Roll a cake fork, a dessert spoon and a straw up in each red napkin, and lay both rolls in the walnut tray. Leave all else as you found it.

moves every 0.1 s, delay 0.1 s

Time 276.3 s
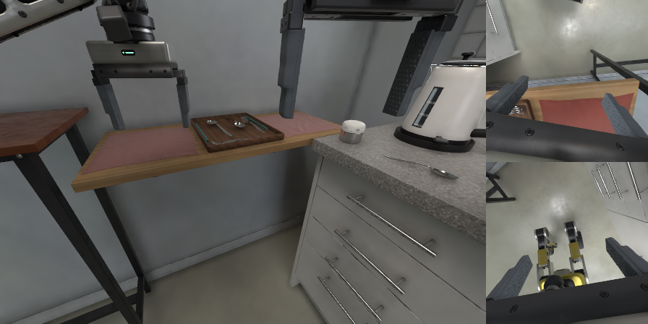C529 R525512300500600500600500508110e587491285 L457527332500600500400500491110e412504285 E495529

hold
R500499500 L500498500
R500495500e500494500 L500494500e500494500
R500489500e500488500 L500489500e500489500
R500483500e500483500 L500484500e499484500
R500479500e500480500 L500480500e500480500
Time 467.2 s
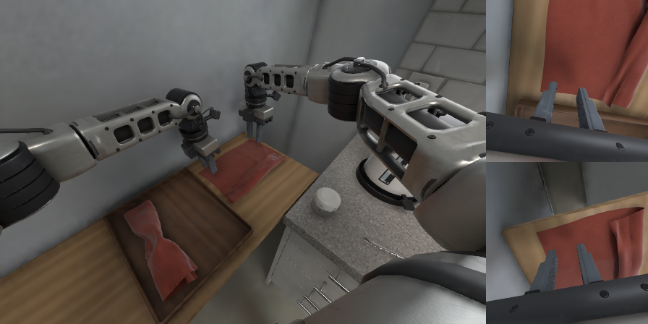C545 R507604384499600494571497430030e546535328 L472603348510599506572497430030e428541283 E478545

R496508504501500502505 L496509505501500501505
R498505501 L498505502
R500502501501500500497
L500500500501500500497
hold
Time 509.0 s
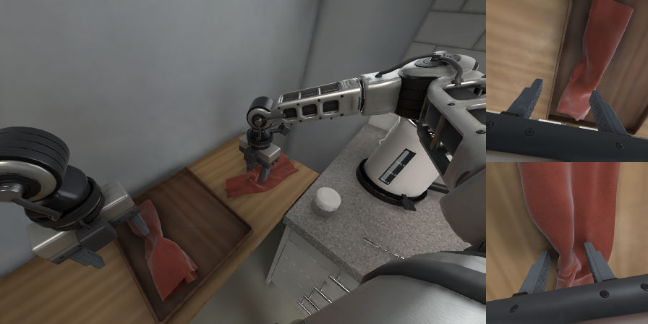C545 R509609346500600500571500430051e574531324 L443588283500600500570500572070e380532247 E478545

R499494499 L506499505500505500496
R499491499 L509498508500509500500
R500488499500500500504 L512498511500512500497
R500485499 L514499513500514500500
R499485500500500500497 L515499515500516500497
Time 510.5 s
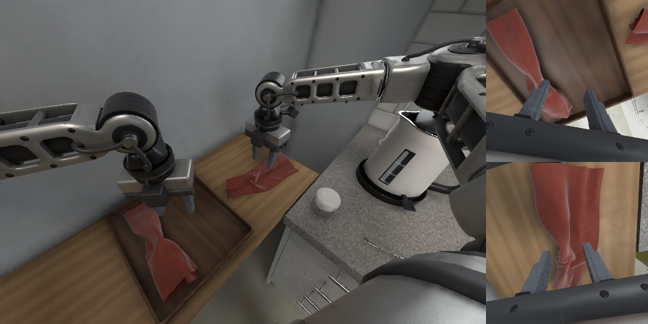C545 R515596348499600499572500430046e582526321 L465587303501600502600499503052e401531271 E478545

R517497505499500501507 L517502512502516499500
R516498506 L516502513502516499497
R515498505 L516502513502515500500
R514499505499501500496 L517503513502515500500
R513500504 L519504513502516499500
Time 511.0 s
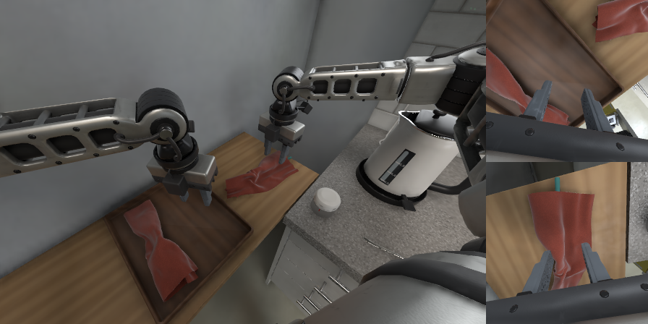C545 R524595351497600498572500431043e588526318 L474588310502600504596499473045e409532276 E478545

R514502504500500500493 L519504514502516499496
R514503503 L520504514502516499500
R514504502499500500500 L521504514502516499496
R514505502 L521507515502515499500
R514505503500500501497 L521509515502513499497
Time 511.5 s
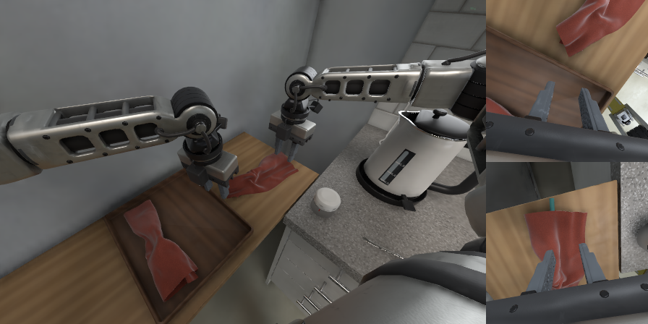C545 R531596352497600496572500430036e592528315 L485591317506600506584499445037e419534281 E478545

R512505503 L521511514502511499500
R511504502 L520513512503510499500
R508503501 L515511509502507499500
R505502501499500500500 L510506506501504500500
L505503503501502500500
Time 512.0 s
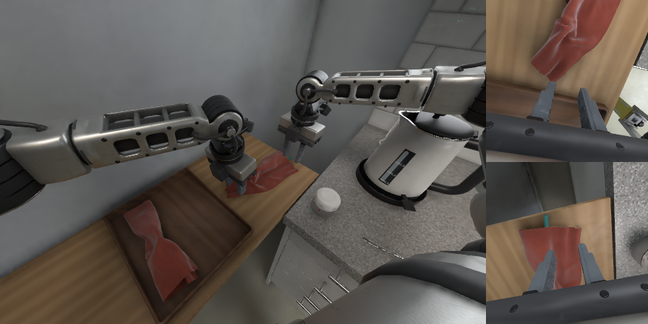C545 R537598354496600497572500430033e595529312 L495596324508599508573500431034e428537284 E478545

R501501500500500500503 L502501501501501500503
R500500500
R500500500500500500496 L499500500500500500497
hold
L500500500
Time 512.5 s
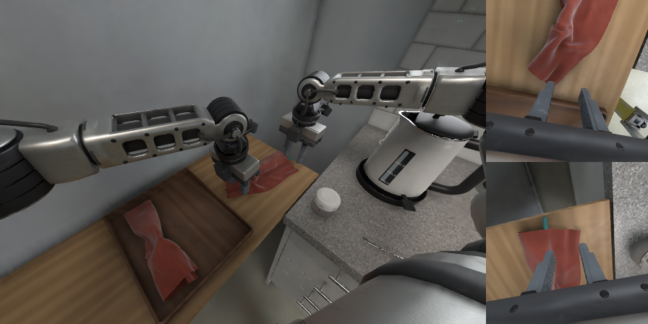C545 R537598354496600496572500430032e595529312 L496597324508599509571500430032e428537284 E478545

hold
hold
R499501500500501500500 L499501500500502499500
R499502500 L499502501500505499497
R499503499499502501503 L499504502500508499507
R500505499499504501497e499498500 L499505502501510499497e499502500
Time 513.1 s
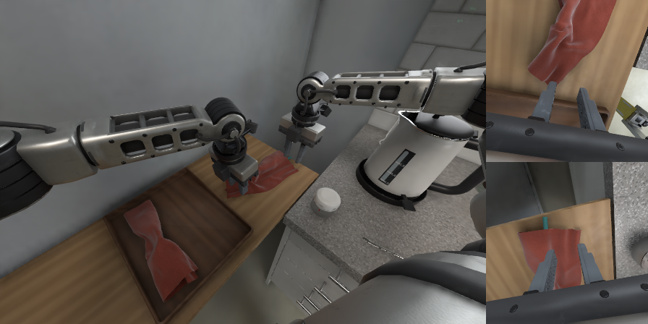C545 R537599354496600496571500429032e595529313 L496598325510599508568500426029e428538284 E478545

R500505499499505501500 L499506503501512499500
R498505499499505502500 L499506504501514499494
R499507499498505502500 L499507504501514499500
R499507500498504501500 L499507505501514499500
R499507499499504501500 L499507505500514499500
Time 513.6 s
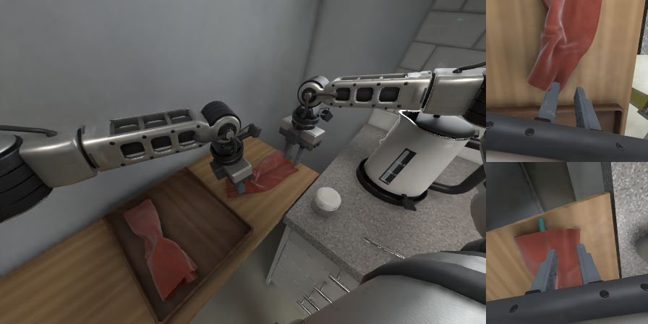C545 R537602353492600493564500423029e595529313 L495601326513599507548500412023e427540283 E478545

R498508498500504501503 L499508504500514499497
R499507498500503501500 L499508503501513499500
R498506499499503501496 L499508503501511499500
R499504499 L499507503500508499500
R499503499500502500500 L500505502500506499500
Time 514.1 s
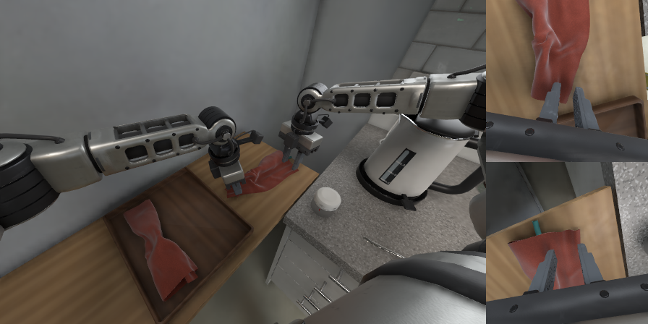C545 R536605352490599493559500419028e595530313 L494605328516599504526500403020e428543283 E478545

hold
L500500501
hold
hold
hold
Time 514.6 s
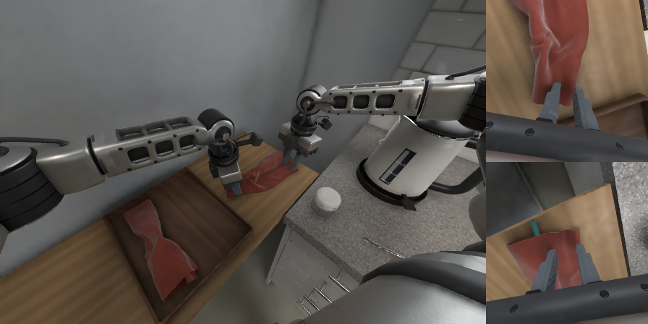C545 R536606352490599493558500419028e595530313 L494606329517598504522500403020e428543283 E478545

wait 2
R500503501 L500503499
R500505500 L500505499
R500506500 L500506500
R500504500 L500504500
L500503500
hold
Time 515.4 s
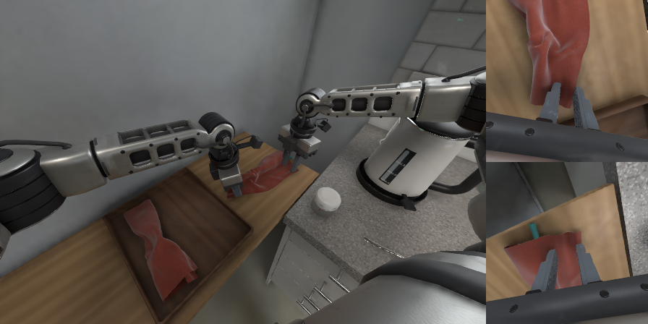C545 R536608352490599493558500419028e594531313 L494608329517598504522500403020e428544283 E478545

hold
hold
R500501500
R500502499 L500501500
R500503499 L500502500
R500503500 L501503500
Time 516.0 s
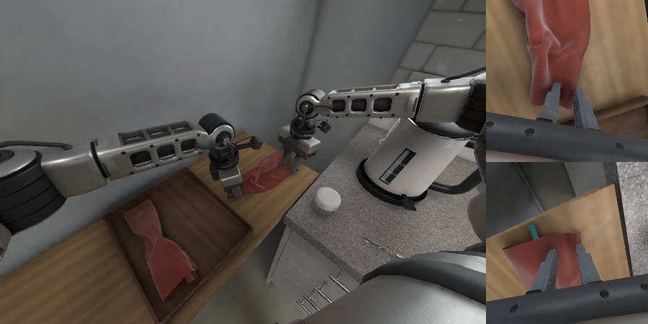C545 R536609352490599493558500419028e594531313 L494608329517598504522500403020e428544283 E478545

R500503500 L501503500
R499503500 L500503500
R499503500 L500503500
R500503500 L500503500
R500502500 L501503500
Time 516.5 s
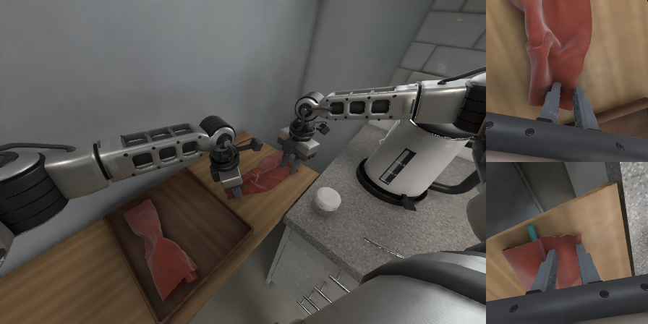C545 R535610352490599493558500419028e594532314 L495610329517598504522500403020e429545283 E478545

hold
hold
L500503500
R500502500500500500494 L500503500499500500496
hold
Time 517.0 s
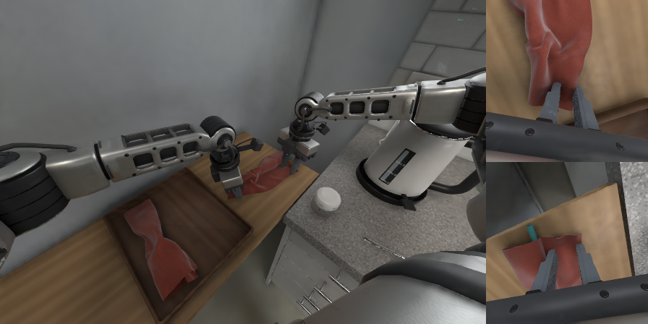C545 R535610352491599493558500419023e594532314 L495610329517598504522500403019e429545283 E478545

R499503501500500500497 L500503501500500500495
R498503502
R499503502500500501497 L500503501499501500497
R499503502
R499503502499500500495 L500503501499500500497
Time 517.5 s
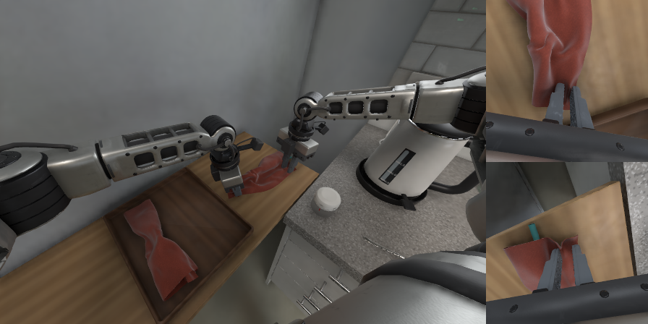C545 R535610353490599493558500418017e593532314 L495610330517598504522500402011e429545283 E478545

R499503502 L500504502
R499503502500500500497 L500504501500500500503
R499503502 L499503501
R499504502500500500497 L499503502500500500497
R499504502 L499503503
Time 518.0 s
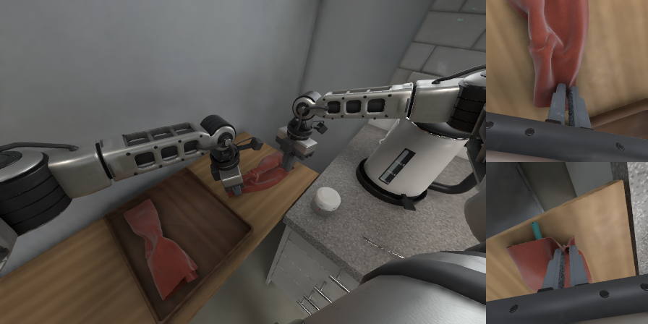C545 R534610354490599493558500418003e592532315 L494610330517598504522500402005e429545283 E478545

R499503502500500500504
R499503502 L500504502499500500504
R499504502500500500495 L500504502499500500495
R499504502 L499503502
R499503502 L499503502
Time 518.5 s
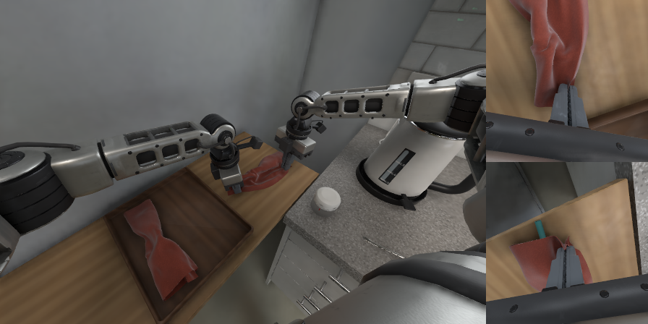C545 R533610355490599493558500418002e592532316 L494610331517598503522500402002e430545284 E478545

hold
L499504502
hold
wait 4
R500501501 L499501501
R500499501500499500500 L499499500500499500500
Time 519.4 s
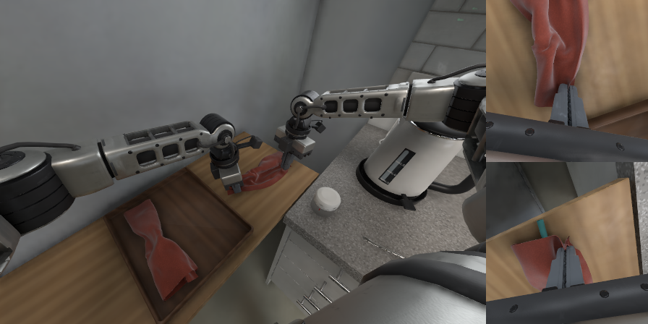C545 R533610355490599493558500418002e591532316 L494610331517598503522500402002e430545284 E478545

R500495501 L500496500500498500500
R500490501500499501500 L500493500500498500500
R500488501 L499491499500498500500
R500488501500498500500 L499490499500497501500
R498488502500497499500 L498490499500494501500
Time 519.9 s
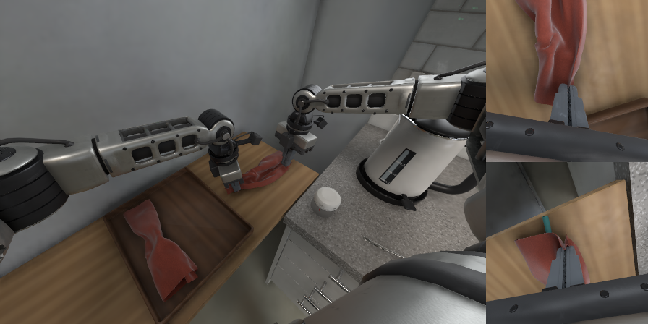C545 R533605355490599493560500420002e592530315 L494606331516599504526500404002e429543283 E478545

R497488504500497499500 L498490500500492500500
R496489505500497500500 L496491500500491500500
R496489506500496500500 L495492500499490501500
R495490506501496499500 L496492500499490501500
R493491506501497499500 L496492500500490501500
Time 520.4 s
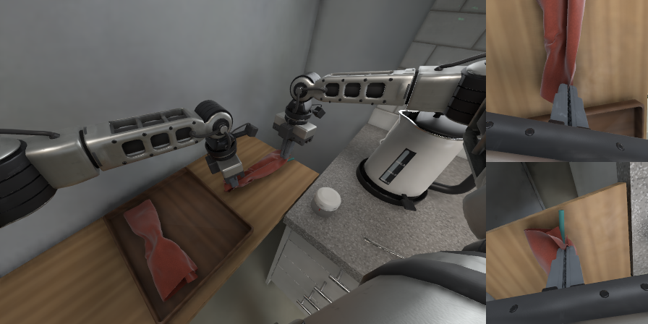C545 R531599358491599493565500424002e590529316 L492601331515599506543500409002e427540283 E478545

R493492507501498499500 L495493501500490501500
R493492508500497499500 L495494502499490501500
R494493508500497499500 L495494503499491501500
R494495507501498500500 L495495503500492501500
R495496505 L495496502500494501500
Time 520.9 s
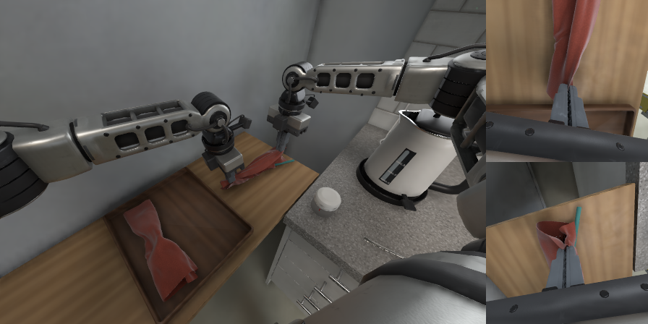C545 R527595362493600493568500427002e585527319 L489597332512599508558500418002e426537283 E478545

R497497503501499500500 L497498501499496500500
R499499502 L499499500499497500500
R500500501 L499500500500499500500
L500500500
R500500500
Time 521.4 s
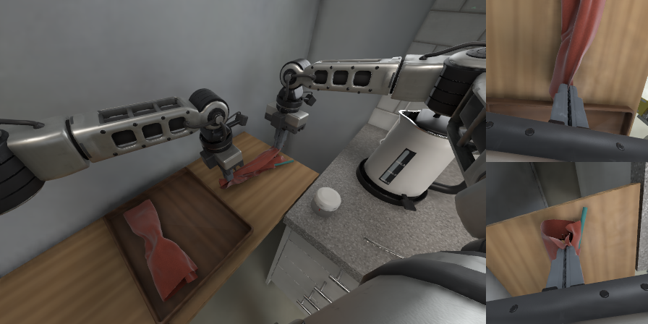C545 R526594362493600494569501428002e584527320 L488597332511599508561500421002e426537283 E478545

hold
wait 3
R499500501
R497500503500499499500 L500501500
R494499505500498499500 L500502500
R491499506500497500500 L499503500500499500500
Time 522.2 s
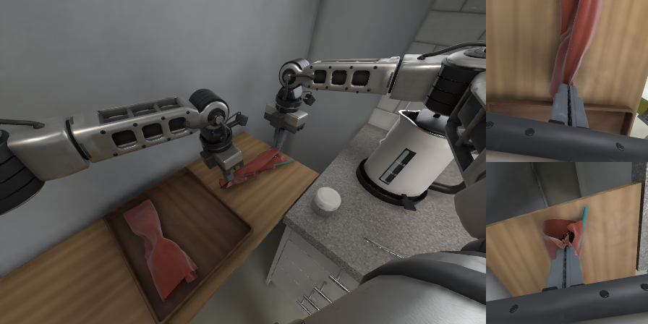C545 R525594363494600494570500428002e582527321 L489597332511599508561500421002e426537283 E478545

R490500508500496500500 L499503500
R490501509500496500500 L499504500500499500500
R490501508500497500500 L499504500
R490502507500497500500e487498505 L499504500
R490504507500496500500 L500504500500499500500
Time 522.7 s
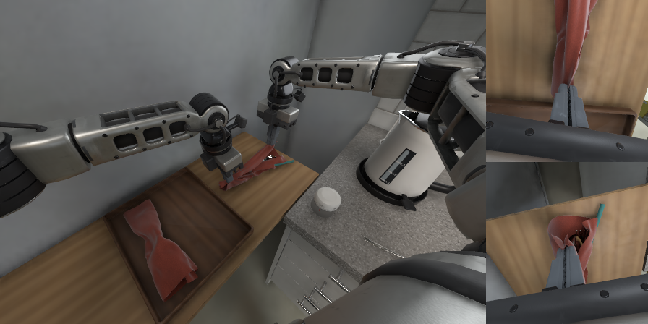C545 R520594367494600493574500433002e575527324 L488599332511599508562500422002e425538283 E478545

R490506507500495500500 L500505500
R491508506500495500500 L500505500
R492509506501496500500 L499504500500499500500
R493510504501496500500 L499504499
R493511504500495500500 L500504499
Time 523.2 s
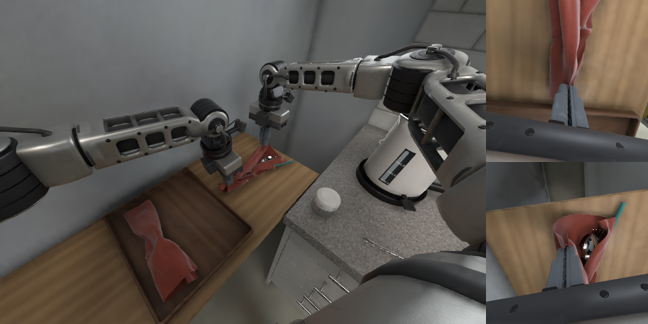C545 R515599371495600493579500439002e569530326 L488602332511599508563500422002e425540283 E478545

R493511504500495500500 L501504500
R494511504500496500500 L500504500500499500500
R495510504500496500500 L499504500
R495509503500496500500 L499503500
R496507502 L500502500
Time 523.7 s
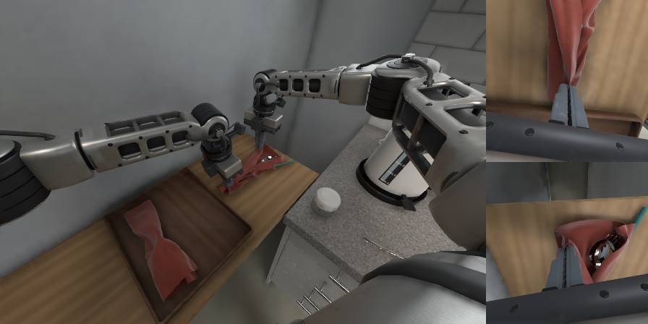C545 R512605373496600492584499446002e563533327 L488604332511599509564500423002e426541283 E478545

R498505502500498500514 L501501500
R498503502 L501501500
hold
R499500501
R500499501500500500506
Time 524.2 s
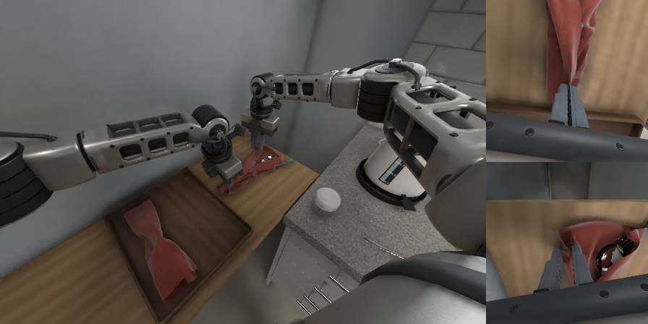C545 R511606374496600492586499448016e561534327 L488604332511599509564500423002e426541283 E478545

R501498500
R501497500
hold
R500499500
hold
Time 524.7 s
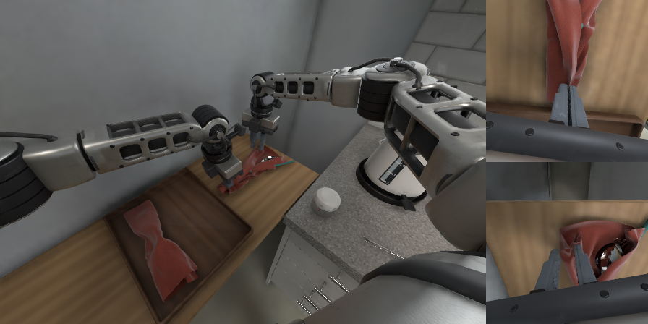C545 R511606374496600492586499448022e561534327 L488604332511599509564500423002e426541283 E478545

hold
hold
R501495499501501500500
R502489499501502500500
R504484498501503500500
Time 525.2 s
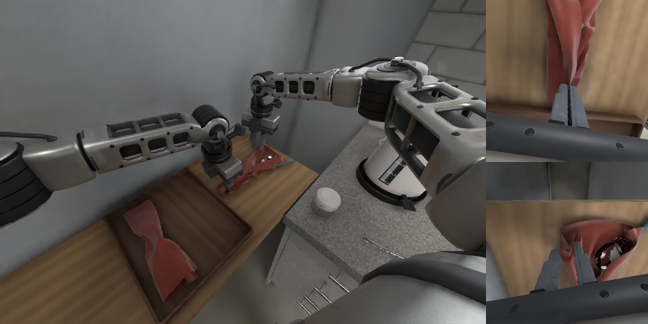C545 R511604374496600493585500447022e563532327 L488604332511599509564500423002e426541283 E478545

R507482497502505500500
R513485496502509499500
R519490493501512499500
R525495490501513499500
R529496489501513499500
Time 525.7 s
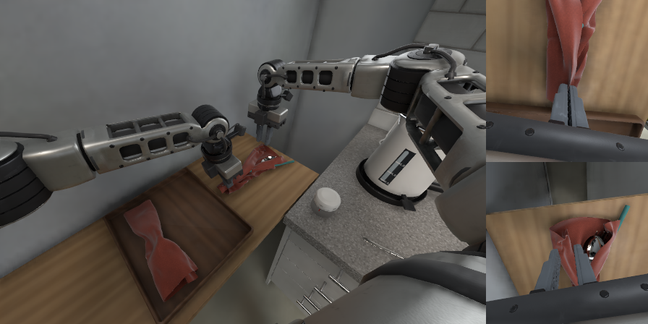C545 R518597371496600496576501435022e574528324 L488604332511599509564500423002e426541283 E478545

R529498487501513498500
R528500486501514498503
R527504486501514498500
R526509487501513498496e522498487
R519512489501511499500
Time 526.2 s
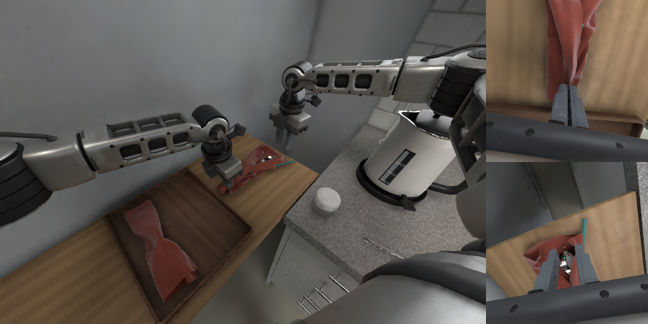C545 R534597364499600500557501418023e589527317 L488604332511599509564500423002e426541283 E478545

R512514492500509499500
R507514495499506499500
R503511497
R501506499500501500500
hold
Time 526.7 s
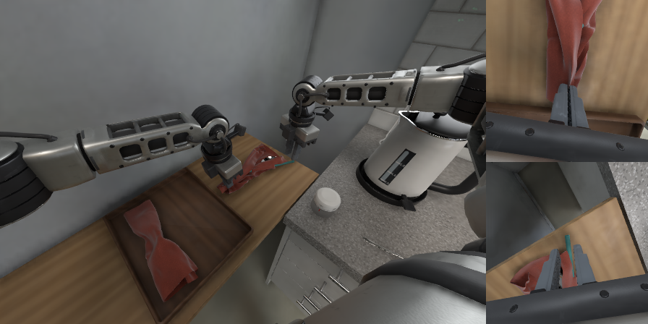C545 R539604361500600500546500411021e591529315 L488604332511599509564500423002e426541283 E478545

hold
R500500500
R501501500
R502505500
R504509501
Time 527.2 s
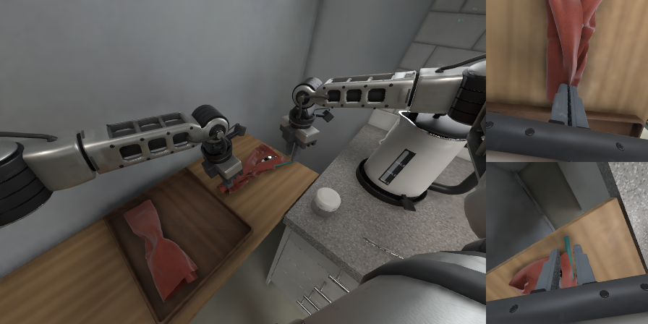C545 R539604361500600500546500411021e591529315 L488604332511599509564500423002e426541283 E478545

R504511501
R503510501
R502509500
R501507500
hold
